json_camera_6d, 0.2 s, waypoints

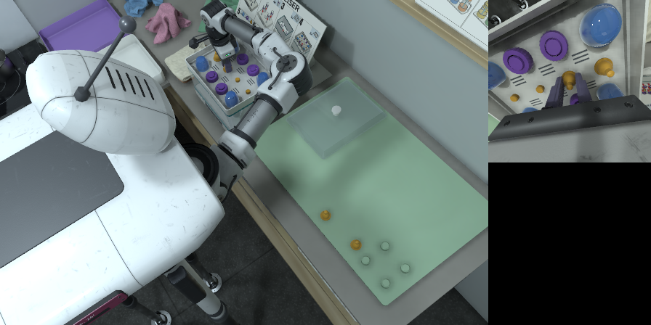R -58 -325 1458, 13 48 87, -42 -76 49, 23. Base. Camera 1261, -12 -49 -86
{"arm": {"position": [-0.058, -0.325, 1.458], "rotation": [-0.899, 0.425, -0.105, -0.418, -0.765, 0.490], "gripper": 0.023}, "base": [0.000, 0.000, 0.000]}

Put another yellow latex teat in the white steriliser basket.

{"arm": {"position": [-0.058, -0.325, 1.458], "rotation": [-0.900, 0.420, -0.112, -0.418, -0.765, 0.490], "gripper": 0.040}, "base": [0.000, 0.000, 0.000]}
